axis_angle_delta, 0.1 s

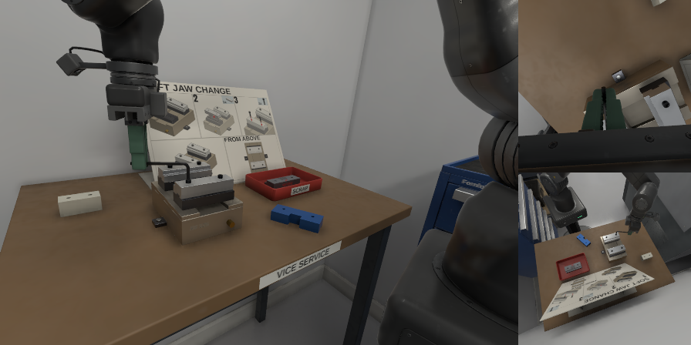R 551 240 136, -1 0 -100, 80 -60 -1, 4. Camera 133 419 265, 62 -72 -31, -74 -67 7

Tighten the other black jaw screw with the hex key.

position: 1.3 -1.5 -0.1; rotation: -0.02 -0.03 -1.00 14.5; gripper: 0.0
